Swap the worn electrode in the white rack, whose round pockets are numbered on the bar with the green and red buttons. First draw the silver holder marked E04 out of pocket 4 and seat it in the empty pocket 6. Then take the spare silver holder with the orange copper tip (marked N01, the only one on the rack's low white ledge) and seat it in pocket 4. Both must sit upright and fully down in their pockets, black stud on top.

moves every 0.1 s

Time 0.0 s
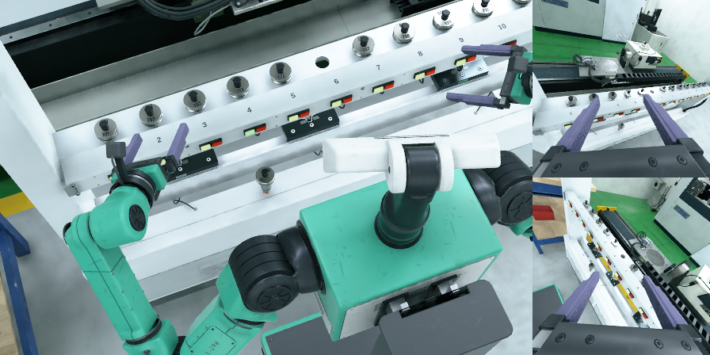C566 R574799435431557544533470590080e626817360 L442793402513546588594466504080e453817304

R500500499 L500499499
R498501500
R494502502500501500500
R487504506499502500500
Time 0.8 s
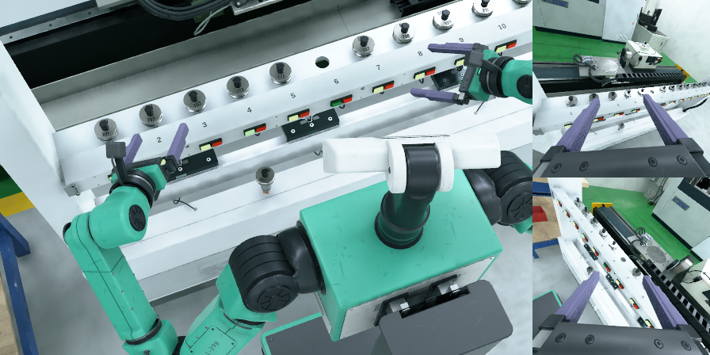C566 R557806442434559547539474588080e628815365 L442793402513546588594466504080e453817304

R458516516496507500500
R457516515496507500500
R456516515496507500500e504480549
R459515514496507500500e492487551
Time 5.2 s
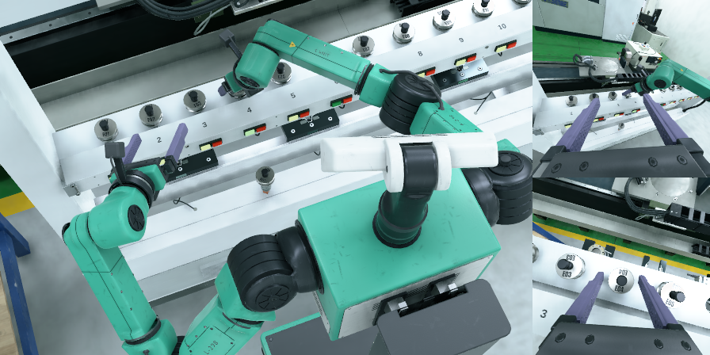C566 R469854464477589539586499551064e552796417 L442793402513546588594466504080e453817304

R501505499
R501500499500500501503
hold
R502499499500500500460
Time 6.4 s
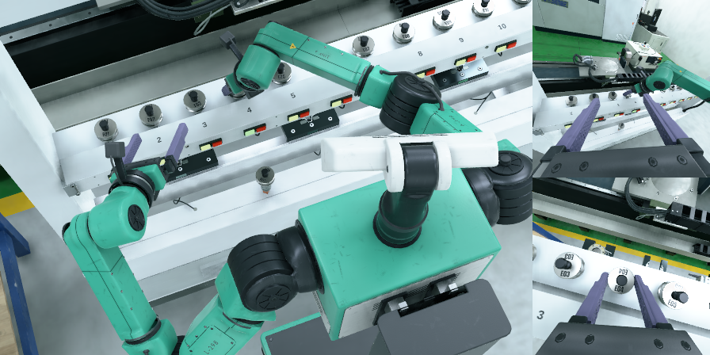C566 R469855464477589539586500551047e552797416 L442793402513546588594466504080e453817304

hold
hold
R501495499
R501489499
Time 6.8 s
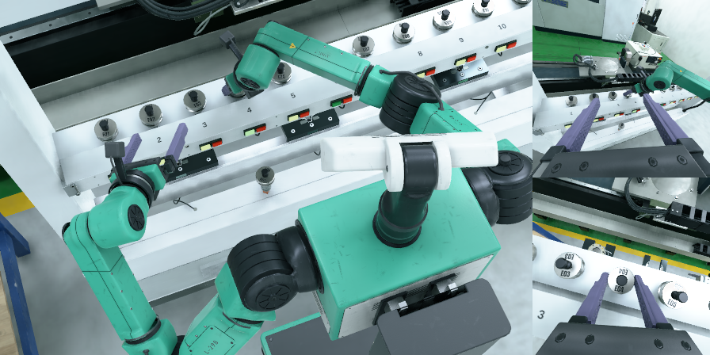C566 R469855464477589539586500551047e552797416 L442793403513546588594466504080e453817304

R501478500
R502470499
R502465498
R502466499
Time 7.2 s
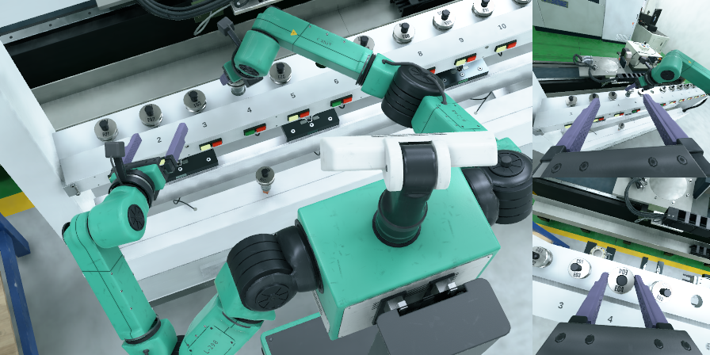C566 R469842464477589539586500551047e553793419 L442793403513546588594466504080e453817304

R501475500
R501485499
R501492499
hold
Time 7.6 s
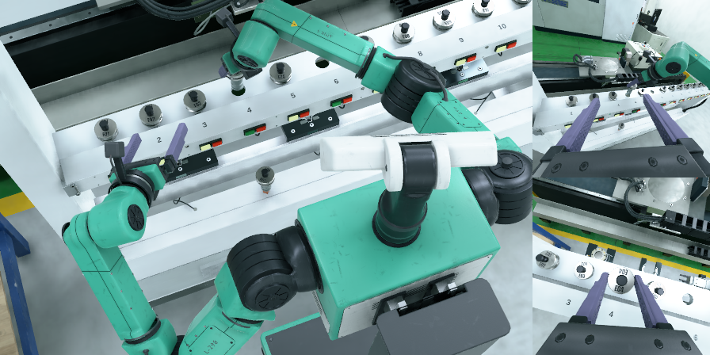C566 R469837464477589539586500551047e552790419 L442793403514546588594466504080e453817304

hold
hold
R502493498
R502487498
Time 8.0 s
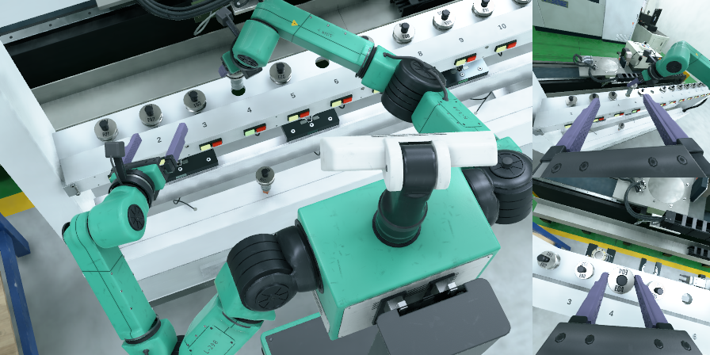C566 R469836464477589539586500551047e552789420 L442793403513546588594466504080e453817304

R504478500
R508471501
R518470504
R529474508500501500500
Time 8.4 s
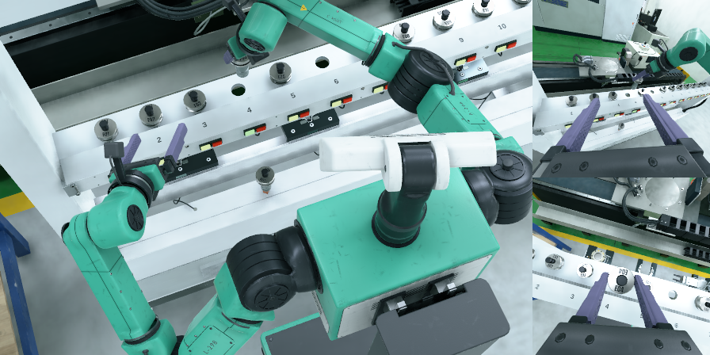C566 R474825466477589539586500551047e556786422 L441793402514546588594465504080e453817304

R540483512500502500500
R547492514500503500500
R549498515e537510505
R549499515500502500500
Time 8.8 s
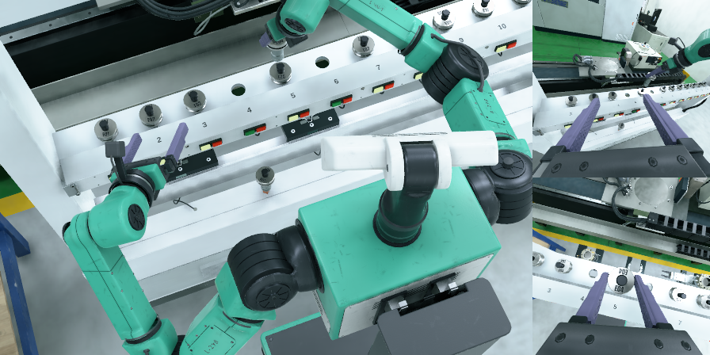C566 R494822473478589540587500549047e571788426 L442793403514546588594466504080e453817304

R549499514500503500500
R547501513
R540509511500502500500
R531517509
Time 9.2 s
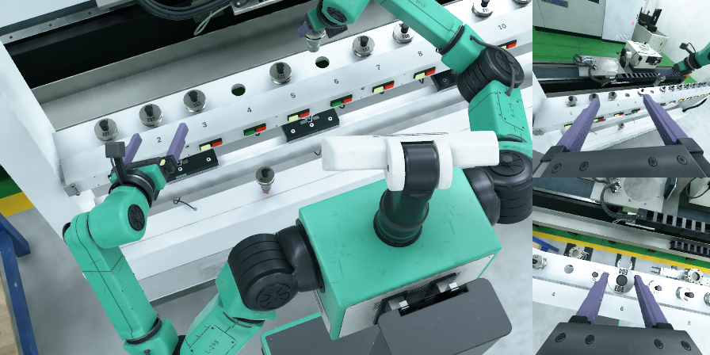C566 R510824479479589540589500546047e586791426 L442793403514546588594466504080e453817304

R519522505
R509524501500501499500
R504519499
R502510499500500500500
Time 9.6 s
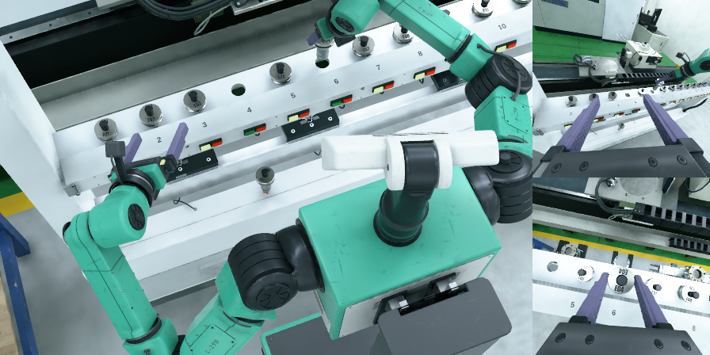C566 R515835481480589540589500545047e591795424 L442793403513546588594466504080e453817304

R501503499
hold
R501498498
hold
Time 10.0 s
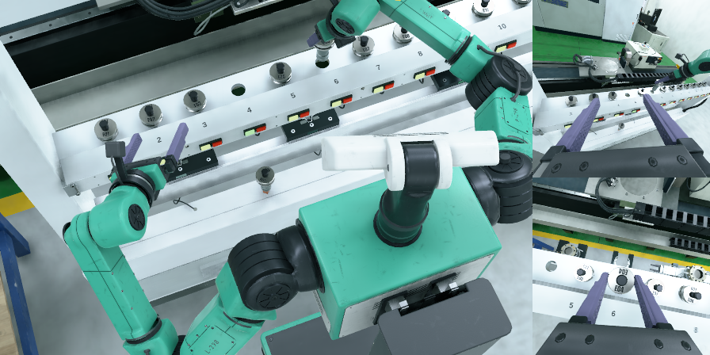C566 R516836481480589540589500545047e591795424 L442793403513546588594466504080e453817304

hold
hold
hold
R501497498
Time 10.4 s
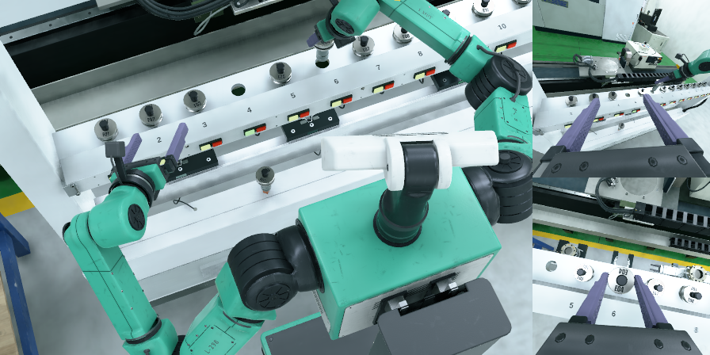C566 R515836481480589540589500545047e591795424 L442793403513546588594466504080e453817304

hold
hold
hold
hold
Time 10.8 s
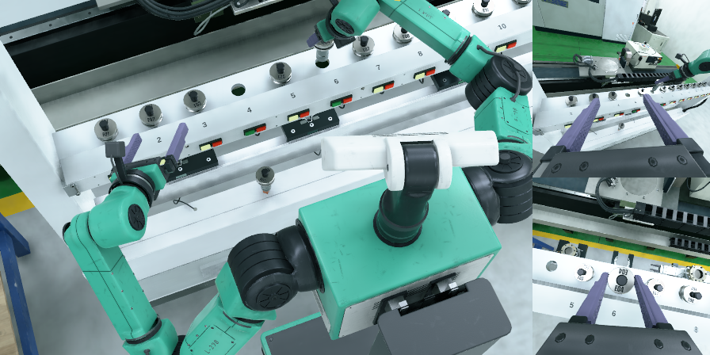C566 R515836481480589540589500545047e591795424 L442793403513546588594466504080e453817304

hold
hold
hold
R501502499
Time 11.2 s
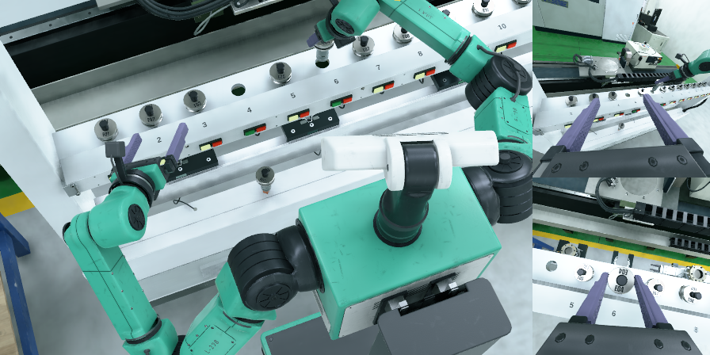C566 R515836481480589540589500545047e591795424 L442793403513546588594466504080e453817304

R502506500
R502509500
R502511499
R501509498
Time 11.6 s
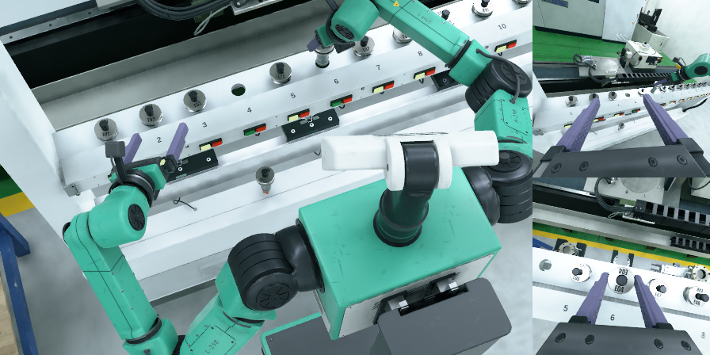C566 R516841481480589540589500545047e591797423 L442793403513546588594466504080e453817304

R501506498
R501502498
hold
hold
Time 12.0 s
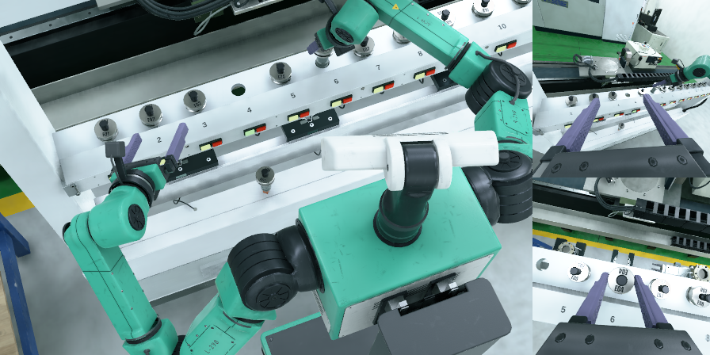C566 R516843481480589540589500545047e591798423 L442793403513546588594466504080e453817304

R501502499
R501507499
R501514499
R501519498
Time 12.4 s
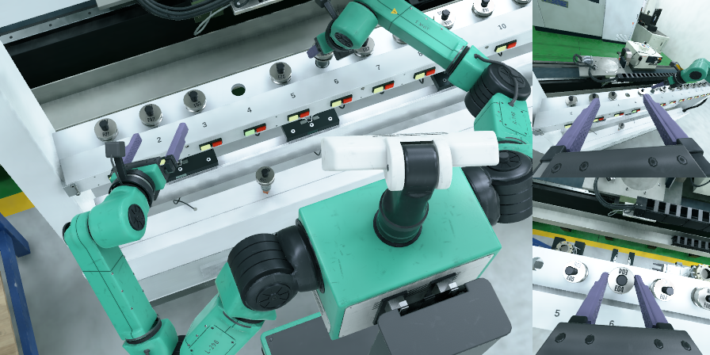C566 R516847481480589540589500545047e591799422 L442793403513546588594466504080e453817304

R501518498
R501513498
R501508498
R501505498
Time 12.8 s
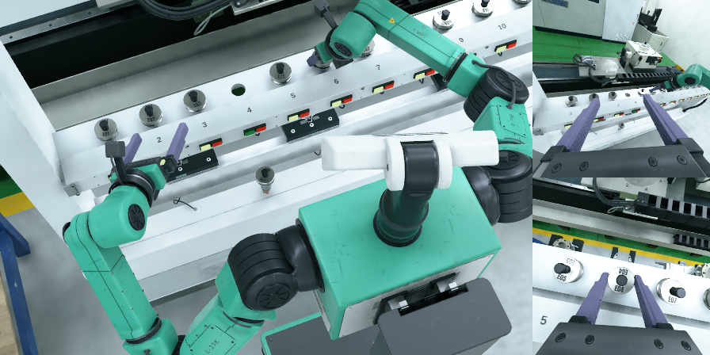C566 R516855481480589540589500545047e591801421 L442793403513546588594466504080e453817304

R501501499
R501499499
hold
hold
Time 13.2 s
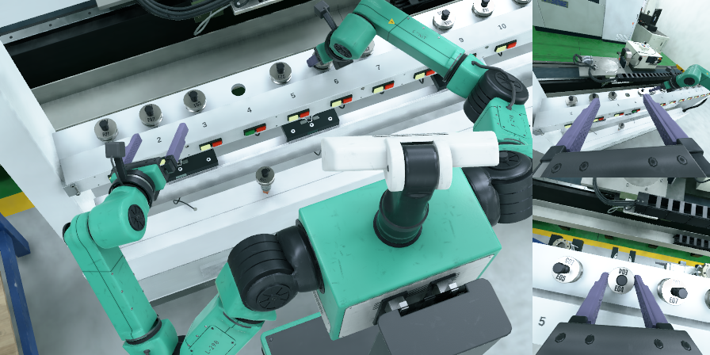C566 R516855481480589540589500545047e591802421 L442793403513546588594466504080e453817304

R501500499500500500519
hold
hold
hold
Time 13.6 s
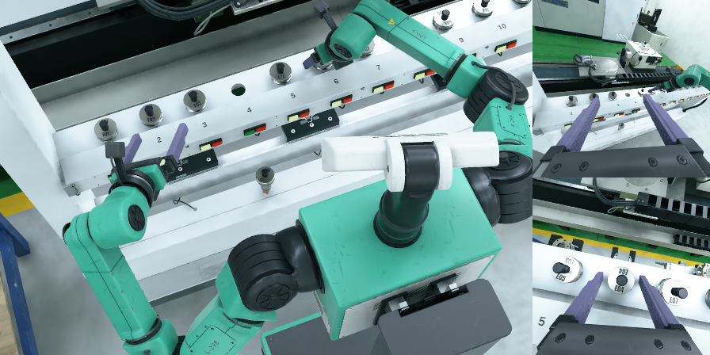C566 R516856481480589540589500545066e591802421 L442793402513546588594466504080e453817304

hold
R501499499
R501496499
R502492499
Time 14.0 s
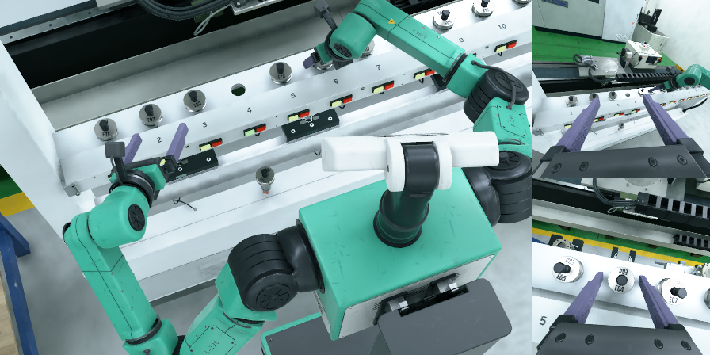C566 R516855481480589540589500545066e591802421 L442793403513546588594466504080e453817304

R502485497500500500505
R502475496
R502470490
R501469481500502500500
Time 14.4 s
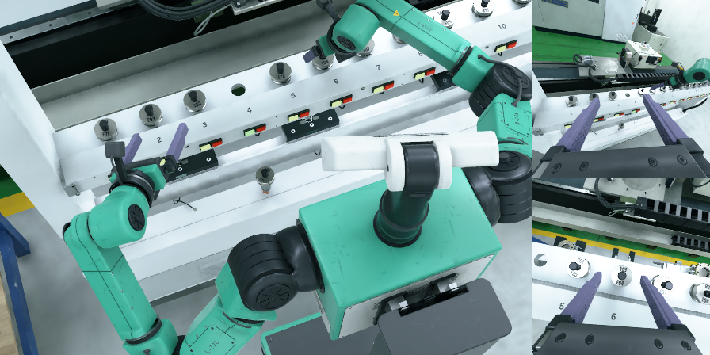C566 R516844478480589540589500545071e593799422 L442793403513546588594466504080e453817304

R498476471499503500503
R494488460499504499500
R492497453499506499503
R491500450498506499500
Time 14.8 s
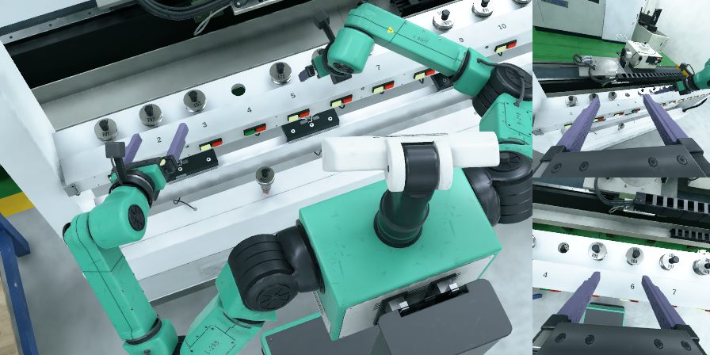C566 R514839460483590541592500538077e594798422 L442793402513546588594466504080e453817304

R490503451498504499503
R489507452499502500500
R486514456502499501500
R483523462504493501500
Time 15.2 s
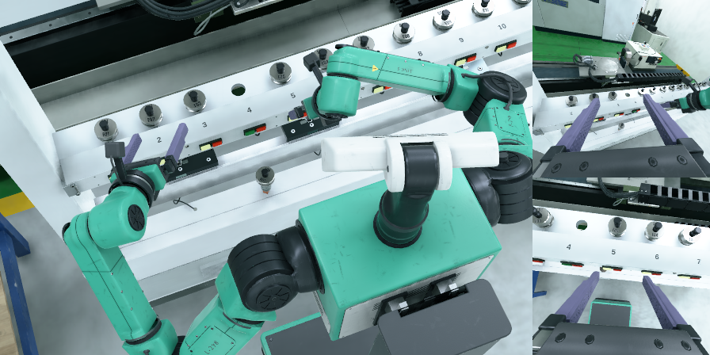C566 R510843442484589542593500537080e591802421 L442793402513546588594466504080e453817304

R481531470504488502500
R480537477504486503500
R479539483504485503500
R479541487503485502500
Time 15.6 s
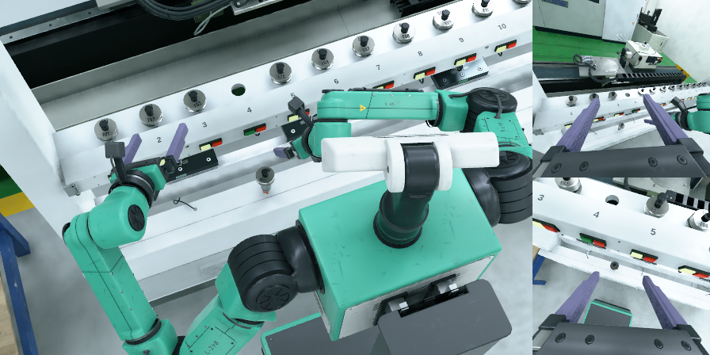C566 R499861431471585543583499556080e589809417 L442793402513546588594466504080e453817304

R481538490502486502500
R484532492502488502500
R489523494501491502500
R493514496501494502500
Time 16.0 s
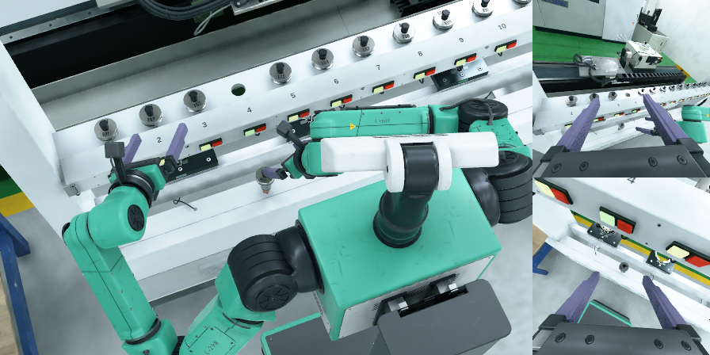C566 R493873427463584540573500569080e586813414 L442793402513546588594466504080e453817304

R497508498501496501500
hold
hold
hold
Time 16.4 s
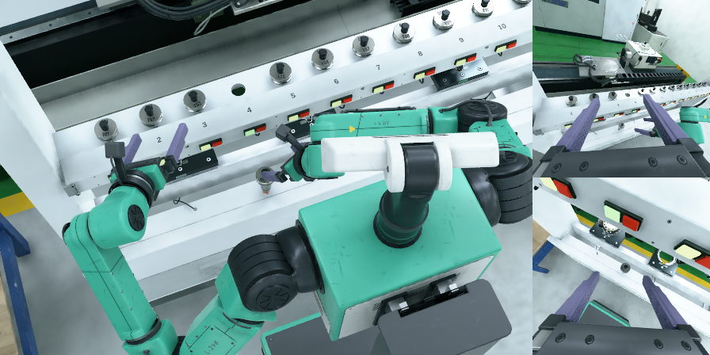C566 R492875427461583540571499571080e586814414 L442793402513546588594466504080e453817304

hold
hold
hold
R502500501
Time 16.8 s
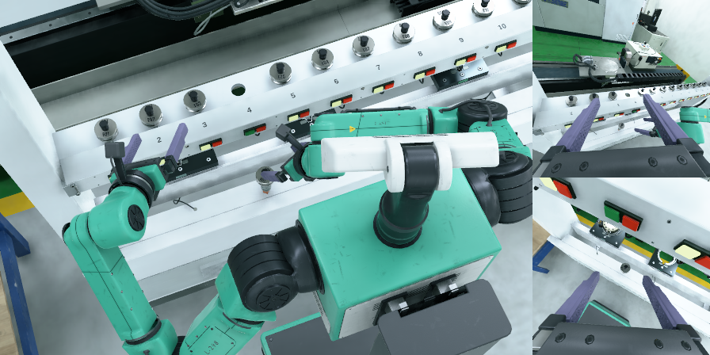C566 R492875427461583540571499571080e586813414 L442793402513546588594466504080e453817304

hold
R501499500
hold
hold
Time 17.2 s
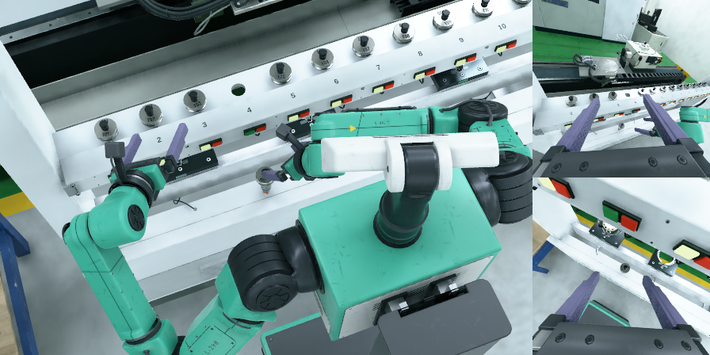C566 R492875428461583540571499571080e587813414 L442793402513546588594466504080e453817304

R501503499e500506499 L502503499e499504500
R501510499e500513499 L502510499e499511500
R501516499e500518500 L501516499e499518501
R501521500e500521500 L501521500e501521500
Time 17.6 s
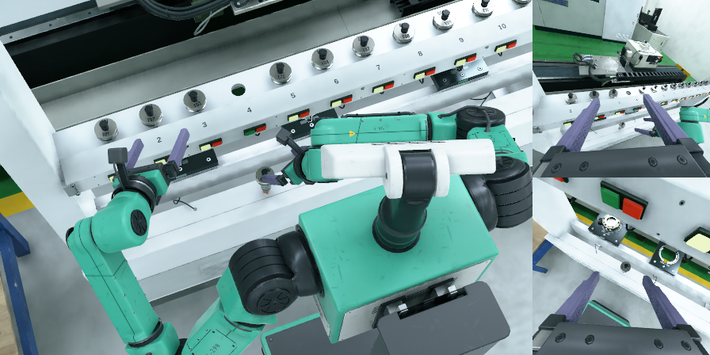C566 R492881427461583540571499571080e587818413 L442799402513546588594466504080e453821304

R501526500e500522498 L501526500e505523498
R501522500e500520499 L502522499e503521499
R501518499e500519500 L502518499e500519500
R501518499e500519500 L501517499e499519500
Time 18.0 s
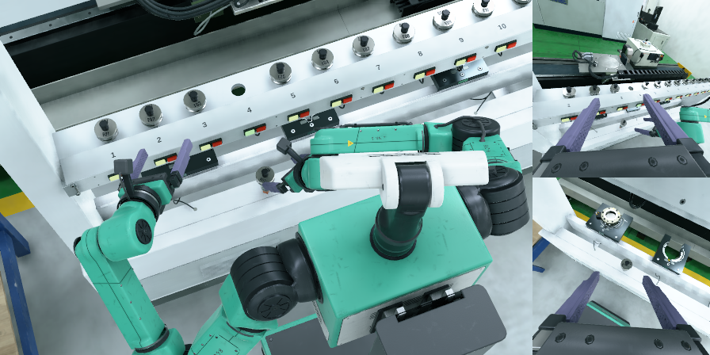C566 R492891427461583540571499571080e587828413 L442809402513546588594466504080e454831304

R501518499e500519500 L501518499e499519500
R501519500e500519500 L501519499e499519500
R501519500e500520500 L501519499e499520500
R501519499e500520500 L502518499e499520501
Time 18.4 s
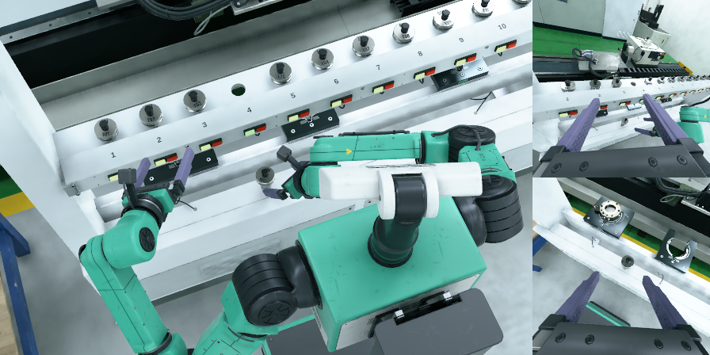C566 R492900427461583540571499571080e587837413 L442818402513546588594466504080e454840303

R501518499e500520500 L502518500e499519501
R501515500e500518501 L501515500e497517501
R501509500e500514502 L501509499e494513502
hold
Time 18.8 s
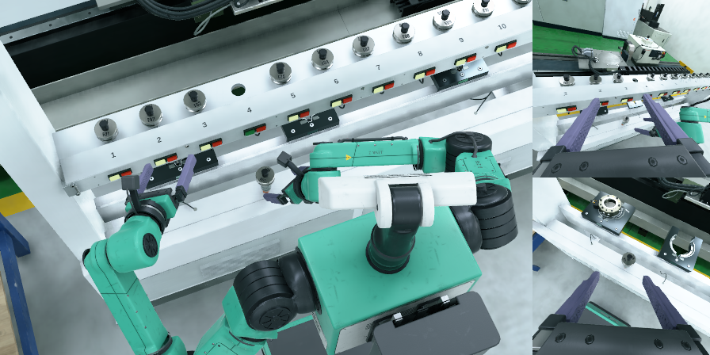C566 R492906427461583540571499571080e587844413 L442823402513546588594465504080e453847304

hold
hold
hold
hold
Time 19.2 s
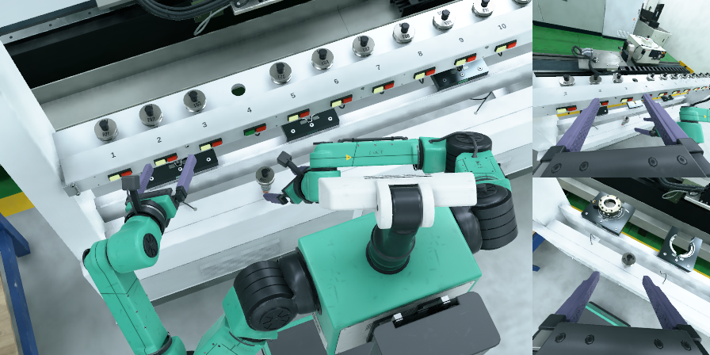C566 R492905427461583540571499571080e587844413 L442823402513546588594466504080e453847304

hold
hold
hold
R500503502
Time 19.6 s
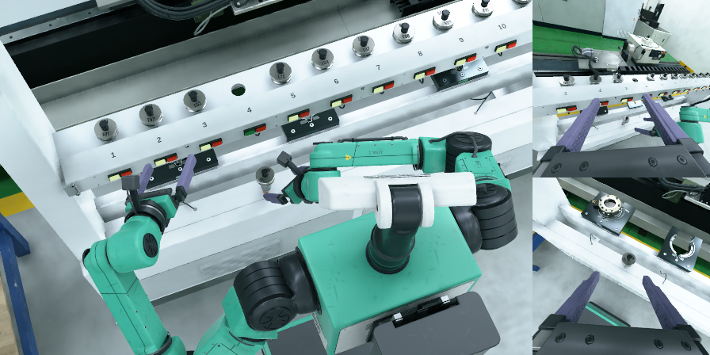C566 R492906428461583540571499571080e587844413 L442823402513546588594466504080e453848304

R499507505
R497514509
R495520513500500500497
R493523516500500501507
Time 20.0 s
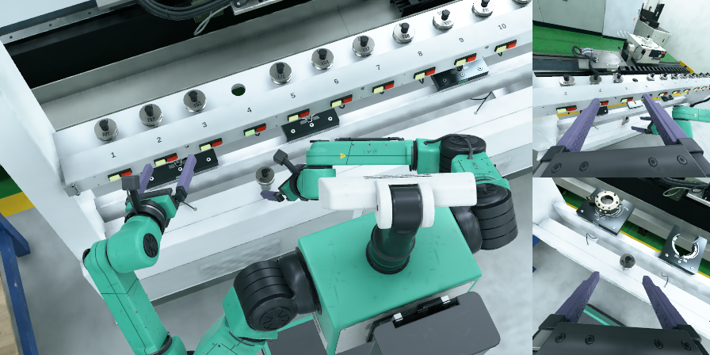C566 R490913433462583540571499570080e584846413 L442823402513546588594466504080e453848304

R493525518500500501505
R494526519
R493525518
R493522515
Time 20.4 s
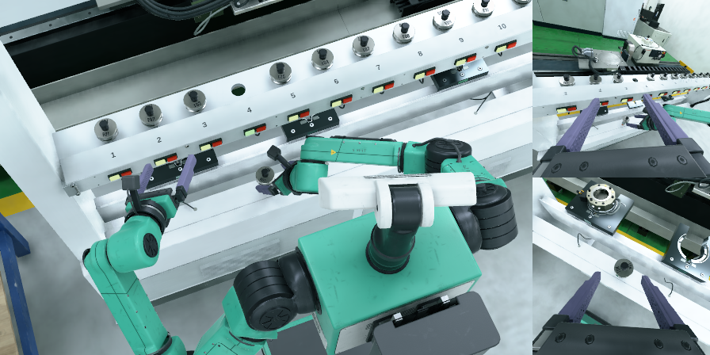C566 R486924440462583539571500570075e577847411 L442823402513546588594466504080e453848304

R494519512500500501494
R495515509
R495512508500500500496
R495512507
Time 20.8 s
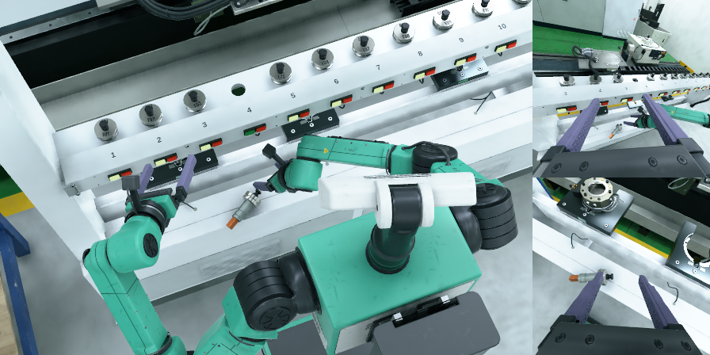C566 R484931445462584539571500570065e570848409 L442823402513546588594466504080e453848304

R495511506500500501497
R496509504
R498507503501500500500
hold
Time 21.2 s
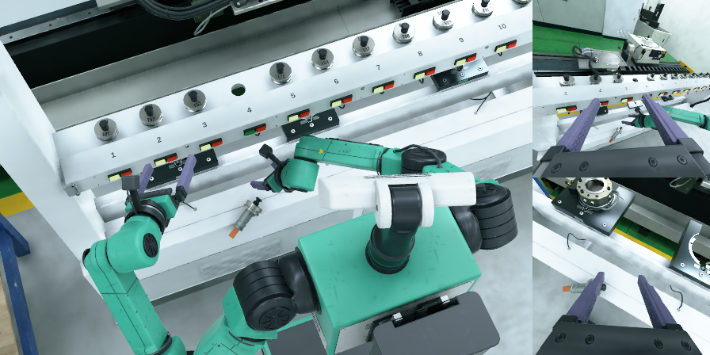C566 R481936447461583539571500570062e565848407 L442823402513546588594466504080e453848304

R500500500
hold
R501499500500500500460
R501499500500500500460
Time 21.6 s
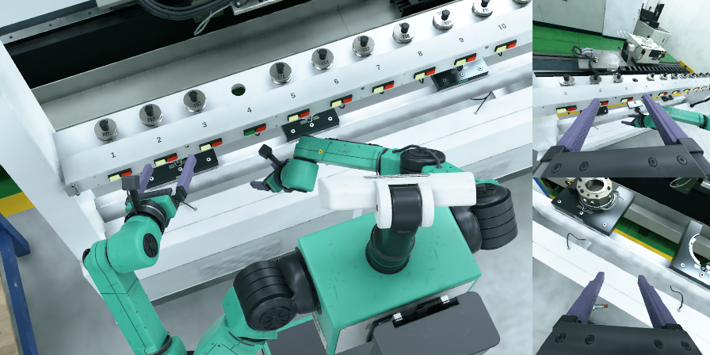C566 R481936447461583540571499570062e564848407 L442823402513546588594466504080e453848304

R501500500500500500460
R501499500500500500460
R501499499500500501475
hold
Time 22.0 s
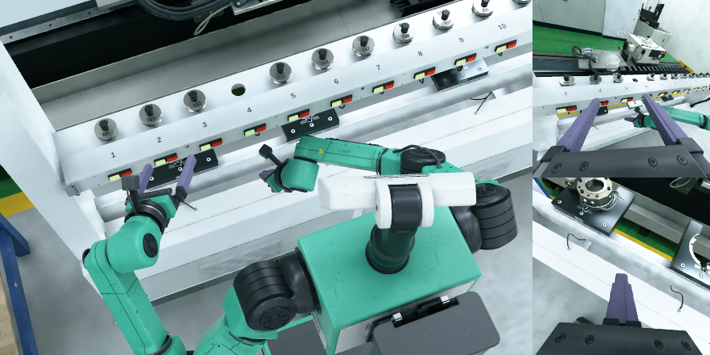C566 R481936447461583539571500570000e564848407 L442823402513546588594466504080e453848304

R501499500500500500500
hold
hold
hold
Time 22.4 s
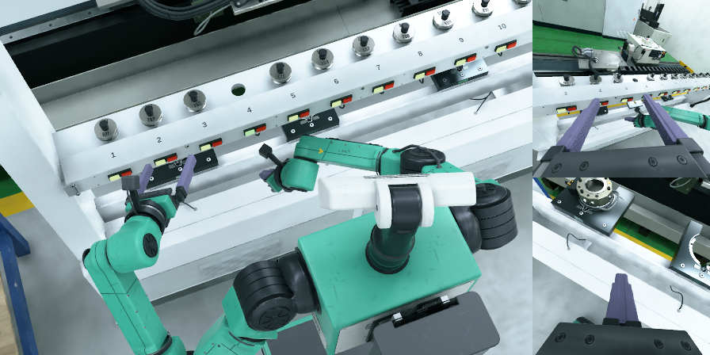C566 R481936447461583539571500570000e564848407 L442823402513546588594466504080e453848304

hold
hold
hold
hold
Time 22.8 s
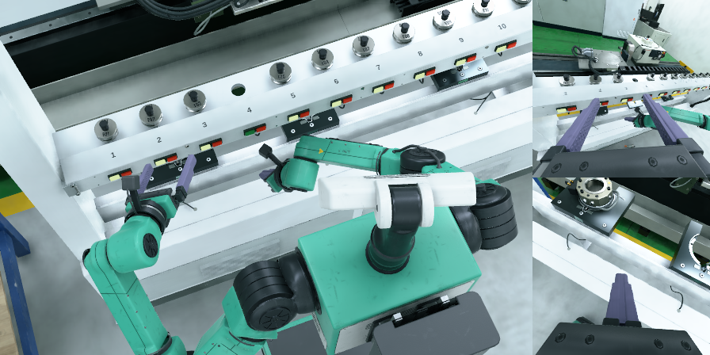C566 R481936447461583539571500570000e564848407 L442823402513546588594466504080e453848304

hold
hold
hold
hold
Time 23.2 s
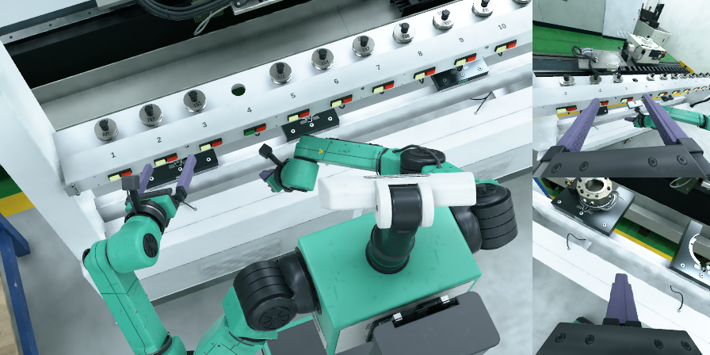C566 R481936447461583539571500570000e564848407 L442823402513546588594466504080e453848304

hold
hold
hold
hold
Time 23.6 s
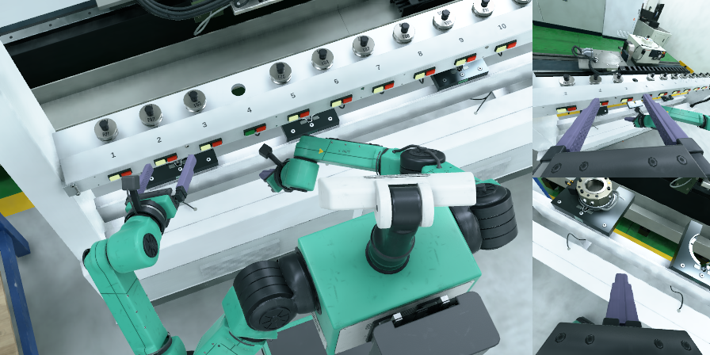C566 R481936447461583539571500570000e564848407 L442823402513546588594466504080e453848304

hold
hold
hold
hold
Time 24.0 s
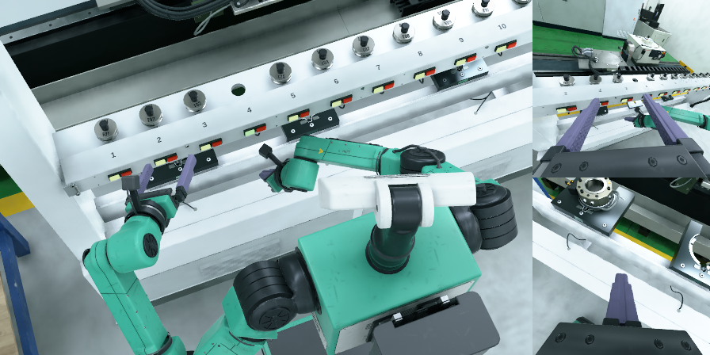C566 R481936447461583539571500570000e564848407 L442823402513546588594466504080e453848304

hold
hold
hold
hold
